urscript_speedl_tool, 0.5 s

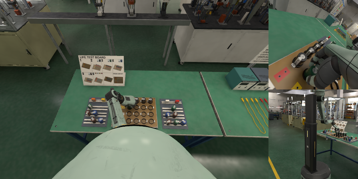R -41 913 475, -1 100 0, 96 1 27, 28, tips 19 30 149, 31 77 150, 7 79 150, -14 52 68. Base. Head 0 55. Camera 979, 0 82 57, 100 0 0

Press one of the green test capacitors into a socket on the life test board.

speedl(in_tool([0.000, 0.000, 0.000, 0.00, 0.00, 0.00]), a=5)
rq_move(155)
set_thumb([0.000, -0.017, 0.000])
set_index([0.000, 0.021, 0.000])
set_middle([0.001, 0.019, 0.000])
set_ring([0.000, -0.005, 0.013])
set_base([0.000, 0.000, 0.000])
set_head([0.00, 0.00])
